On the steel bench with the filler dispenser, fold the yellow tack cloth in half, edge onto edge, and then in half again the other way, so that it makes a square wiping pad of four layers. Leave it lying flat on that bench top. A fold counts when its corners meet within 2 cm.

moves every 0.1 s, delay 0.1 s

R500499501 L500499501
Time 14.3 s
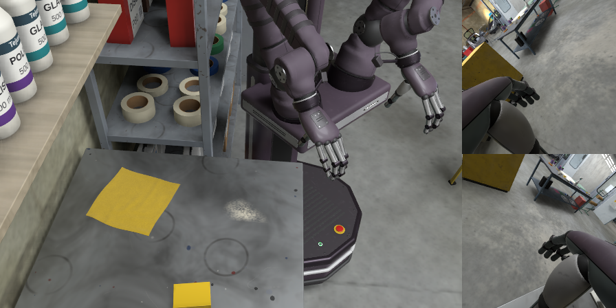C545 R555720465500600500563500423114t515476637i521609641m504609641r487610636l472611618e506636564 L621719503500600500437500577114t515524637i521391641m504391640r487390636l472389618e649634599

Lm500502500
Li498500500m500520499r500512501l500503502
Li496500500m500553482r501549491l498528508
Li495500500m502565459r502571464l501567494
Li496500500m503548445r504558438l505575459
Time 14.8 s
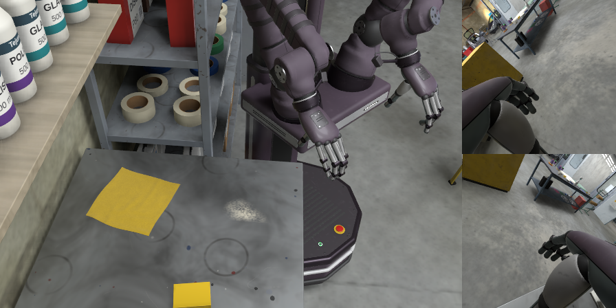C545 R555720465500600500563500423114t515476637i521609641m504609641r487610636l472611618e506636564 L621719503500600500437500577098t515525637i518391641m504432630r488426632l471409625e649634599

Lr502527452l506544439
Lr502505473
Lm500500494r500500491l501497482
Ll501499495
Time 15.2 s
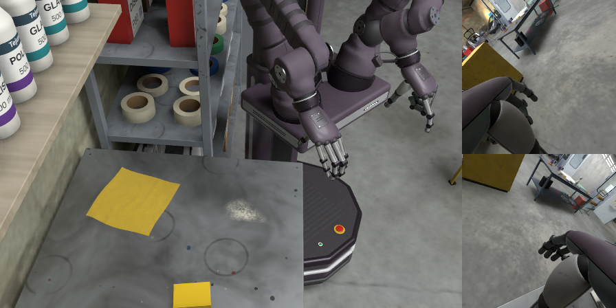C545 R555720465500600500563500423114t515476637i521609641m504609641r487610636l472611618e506636564 L621719503500600500437500577082t515525637i515391641m507465582r491468573l476469566e648634599

Rm500498500
Ri498500500m500476498r500488501l500497502
Ri496500500m501443479r501451491l498472508
Ri495500500m502434452r502429464l501433494
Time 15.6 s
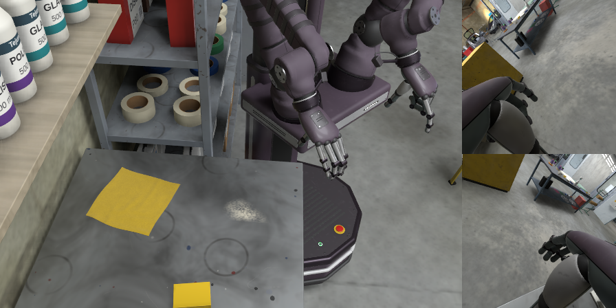C545 R555720465500600500563500423110t515476637i520609641m504593639r487601637l472608620e506636564 L621719503500600500437500577082t515525637i515391641m507465580r491468571l477469563e649634599

Ri496500500m502457447r504442438l505425459
Rm502484464r502473452l506456439
hold
Rm500499495r501499492l501503482
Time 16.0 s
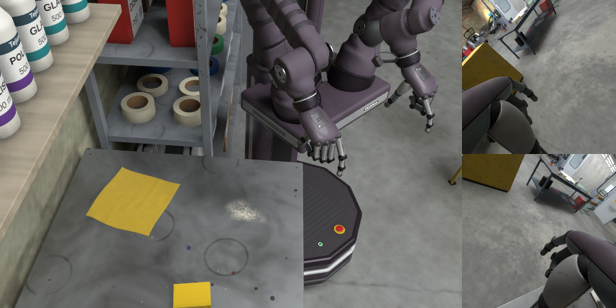C545 R555720465500600500563500423082t515475637i515609641m506536583r491532577l476529572e506636565 L621719503500600500437500577082t515525637i515391641m507465580r491468571l477469563e649634599

Rt500501500i500499500r500501494l501501495
R494501501500503500500t500511502i500488500
R485503500500508500500t500514502i500488500
R473505499500514500500t500515502i500488500
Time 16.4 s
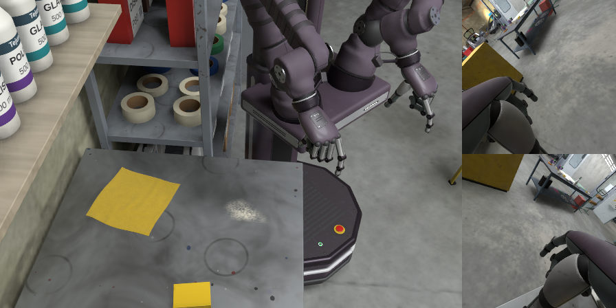C545 R554720464500600500562500422073t515481638i515602641m506535580r491532571l477531563e506636565 L621719503500600500437500577082t515525637i515391641m507465580r491468571l477469563e649634599

R463507499500519500500i500488500
R456508498500522500500i500488500
R452509498500523501500i500488500
R450509497499524501500t500504498i500488500
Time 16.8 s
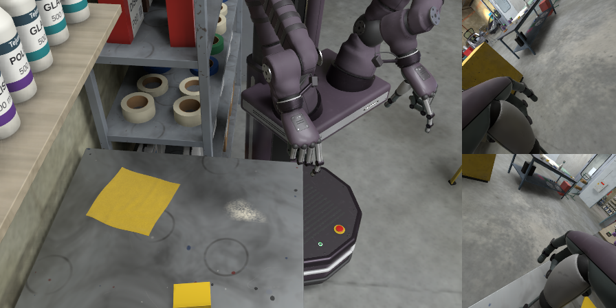C545 R542723464501600500544500410052t515494641i515586641m506535580r491532571l477531563e510635569 L621719503500600500437500577082t515525637i515391641m507465580r491468571l477469563e649634599

R448510497499524501500t500509499i500488500
R446510497500524501500t500511500i500488500
R444511497500524501500t500511500i500495500
R441512497500524501500t500509500i500495500
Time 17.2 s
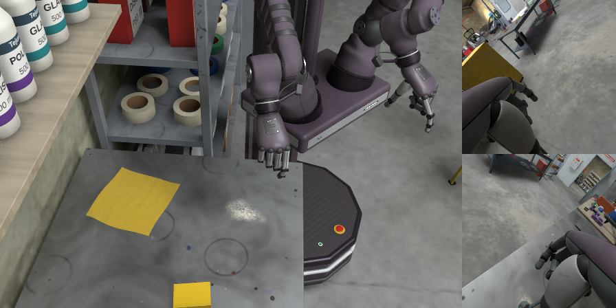C545 R525726463500600500519500402035t515503640i515571641m506535580r491532571l477531563e518633571 L621719503500600500437500577082t515525637i515391641m507465580r491468571l477469563e649634599

R439512497500524501500t500508500
R436512497500523501500t500507500
R434513497499523501500t500499500i500496499r500500499
R433513497499522501500t500508499i501487496m500500497r500500497l500501498
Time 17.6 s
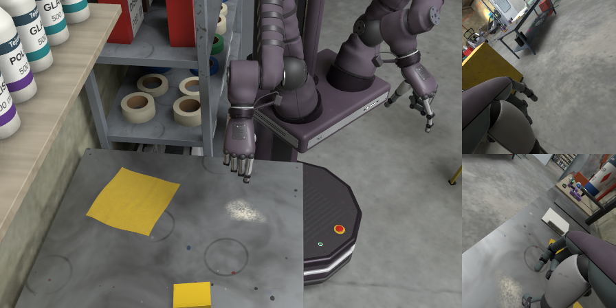C545 R506730461500600501492501400023t515513640i515568641m506535580r491532571l477531563e525630566 L621719503500600500437500577082t515525637i515391641m507465580r491468571l477469563e648634599

R433513497500521501500t500502500i500501500m501500500r501500500l501500500
R432513496500520501500t500507499i500498499m501500500r501500500l501500500
R432513496500519501500t500499500i500508502m500500502r500500501l500500501
R432513497500519501500i500504501
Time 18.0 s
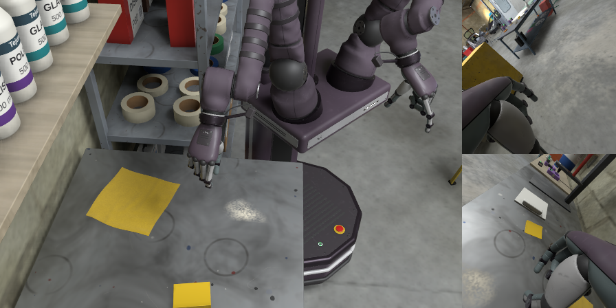C545 R484735460500600501469501405016t515518639i515563639m507535579r492532570l478531562e526629555 L621719503500600500437500577082t515525637i515391641m507465580r491468571l477469563e648634599

R432513497499518501500
R432513497499517501500
R432513496499516501500
R432513497500515501500
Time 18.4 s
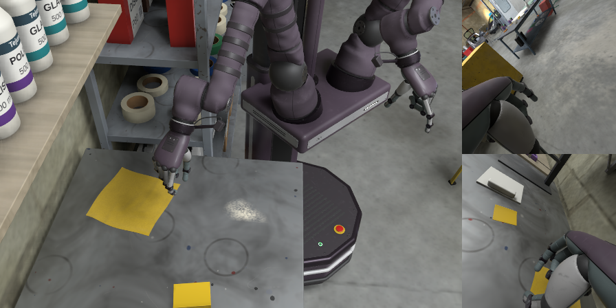C545 R462740459500600500451500413020t515516639i515568640m507535580r491532570l478532563e521630542 L621719503500600500437500577082t515525637i515391641m507465580r491468571l477469563e648634599

R432513497500514501500
R432512497500514501500
R433512496500513501500
R438511497500511501500
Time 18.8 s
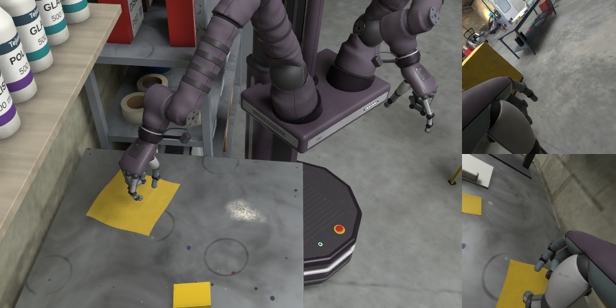C545 R440744457500600500437501422020t515516639i515568640m507535580r491532570l478532563e514635528 L621719503500600500437500577082t515525637i515391641m507465580r491468571l477469563e648634599

R445510497500509501500
R460507498499506500500
R477504499
hold
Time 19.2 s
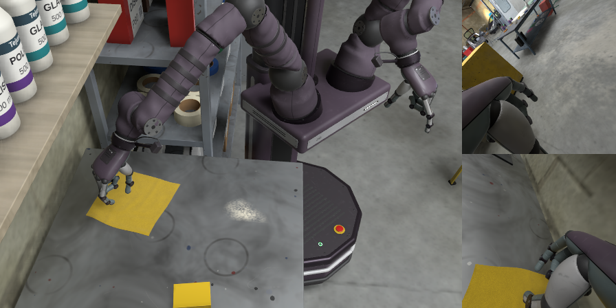C545 R423748456500600501430501429020t515516639i515568640m507535580r491532570l478532563e507643514 L621719503500600500437500577082t515525637i515391641m507465580r491468571l477469563e648634599

hold
hold
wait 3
R501498502
R501497502
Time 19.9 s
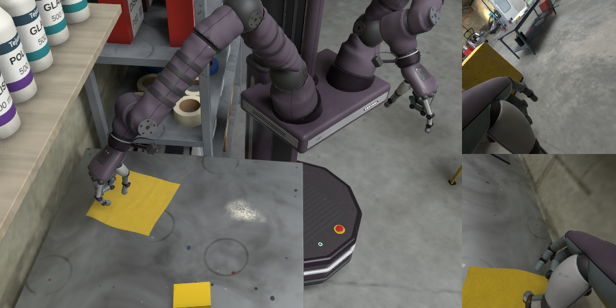C545 R422748456500600500430500429020t515516639i515568640m507535580r491532570l478532563e506644513 L621719503500600500437500577082t515525637i515391641m507465580r491468571l477469563e648634599

hold
hold
hold
R500501502
R497508506
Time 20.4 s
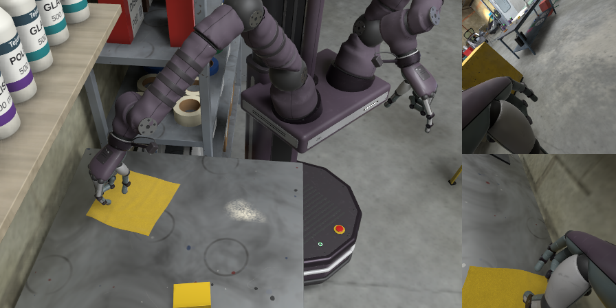C545 R422748456500600500430500429020t515516639i515568640m507535580r491532570l478532563e506644513 L621719503500600500437500577082t515525637i515391641m507465580r491468571l477469563e648634599

R493518511
R491530514
R491538514
R494537510
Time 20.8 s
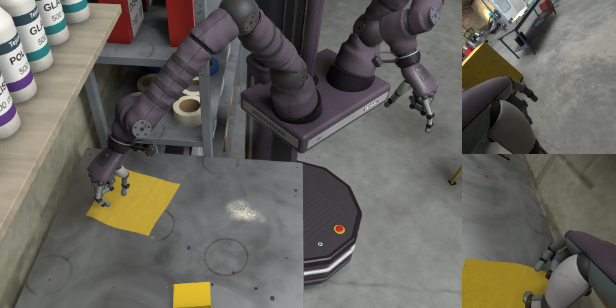C545 R420754459500600500430500429020t515516639i515568640m507535580r491532570l478532563e503646512 L621719503500600500437500577082t515525637i515391641m507465580r491468571l477469563e648634599

R497530506
R500522503
R501516502
R501509502
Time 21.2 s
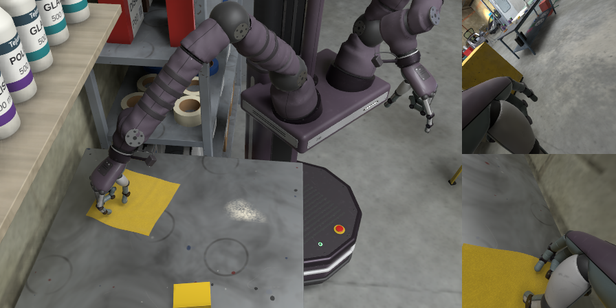C545 R418764461500600500430500429020t515516639i515568640m507535580r491532570l478532563e498650511 L621719503500600500437500577082t515525637i515391641m507465580r491468571l477469563e649634599

hold
R500501501
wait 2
R515501497500497500500 L489504494501503503500t500495502i500506500
R531501494499493499500i499501501 L478509487503506506500t500489502i500512500
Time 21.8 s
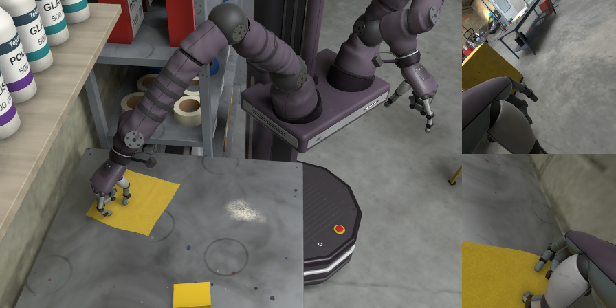C545 R418765461500600500430500429020t515516639i515567640m507535580r491532570l478532563e497651510 L621719503500600500437500577082t515525637i515391641m507465580r491468571l477469563e648634599

R550501489498489498500 L465514479504509510500t500489502i500512500
R561501486498487497500t500499501 L457517473504510512500t500487500i500512500
R568501484498485497500 L452518471504510513500t500488500i500512500
R570501484498484496500 L450519470503509513500t500488500i500512500
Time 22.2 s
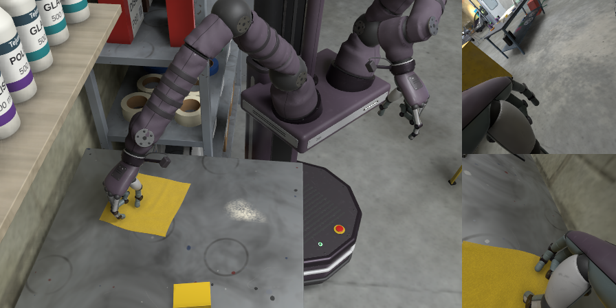C545 R430765458501600498437499423020t515516639i514568641m507535580r491532570l478532563e500647514 L611723498492600505444492582062t515511640i515405641m507465580r491468571l477469563e651637590

R571502484498484496500 L449519470503508512500t500488500i500512500
R571502485498484495500i501500500 L449520470502507512500t500489500i500512500
R571502485498484495500t501499500 L448520470500506511500t500489500i500512500
R572502485498484495500 L449520470499505511500t500492500i500511500
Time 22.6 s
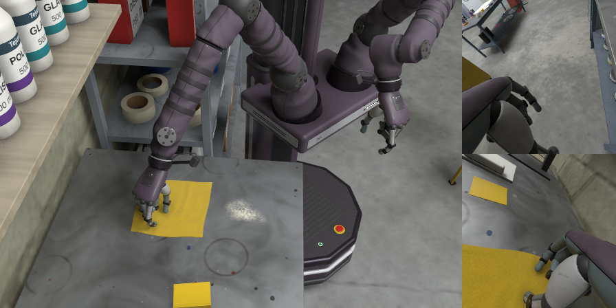C545 R452765452505600497451499413020t514516640i515568641m507535580r491532570l478532563e504643518 L594729488479597510454481587038t515496640i515421641m507465580r491468571l477469563e651644573

R572502485498484495500t502499500 L448520471498504510500i500505500
R572502486499484495500i500501500 L449520471497503510500t500496500i500503500
R572502486499485496500 L448519472496501510500t500505500i500502500
R572501487499485496500 L448519471495499509500t500498500i500510498m500500499r500500498l500499499
